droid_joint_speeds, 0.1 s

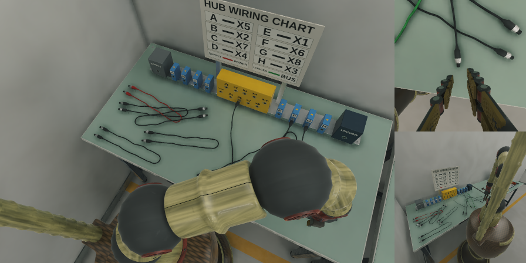R joints 53 22 36 98 1 24 115, 337 -400 919, 0 1 -100, 21 -98 -1, 28. Torso joints 339. Base. Camera 76 -202 1923, 37 27 -89, 44 -89 -9

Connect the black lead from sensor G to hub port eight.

[-0.26, 0.13, 0.03, -0.11, -0.16, -0.10, 0.36, 0.79, 0.000, 0.000, 0.000, 0.00]
